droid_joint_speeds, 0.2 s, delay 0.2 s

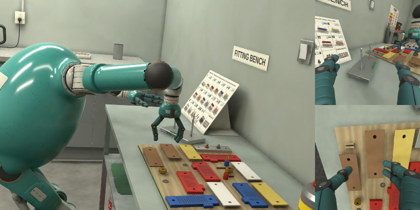R joints 108 101 -83 127 98 -77 71, 409 -325 80, 0 0 -100, 94 -35 0, 70, tips 0 -44 146, 12 43 147, -12 43 147. L joints 73 66 -59 111 14 6 145, 559 19 128, 42 -90 -9, -91 -42 0, 126, tips 0 75 145, 12 -74 147, -12 -74 147. Torso joints 365. Base. Camera -479 -1547 583, 54 80 -24, 84 -53 11

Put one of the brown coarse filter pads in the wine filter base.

[-0.04, -0.11, 0.00, -0.13, -0.03, 0.02, -0.03, 0.44, 0.000, 0.000, 0.000, 0.000, 0.000, 0.000, 0.000, 0.000, 0.000, 0.00, 0.00, 0.00, 0.00, 0.00, 0.00, 0.00, 0.00, 0.000, 0.000, 0.000, 0.000, 0.000, 0.000, 0.000, 0.000, 0.000, 0.000, 0.000, 0.000, 0.00]
